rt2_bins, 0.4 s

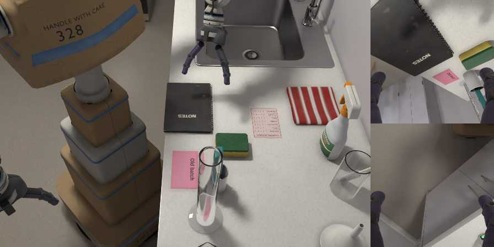R 454 -426 1107, 0 0 -100, 0 100 0, 126, tips 0 -74 146, 0 74 147. L 352 214 1032, 29 -46 -84, 95 26 18, 126, tips 0 75 146, 0 -74 147. Camera 913 -405 1805, -46 44 -77, 69 72 0

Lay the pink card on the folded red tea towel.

0 128 128 128 128 128 128 0 128 128 128 128 128 128 152 92 123 127 137 151 18 128 121 128 128 135 128
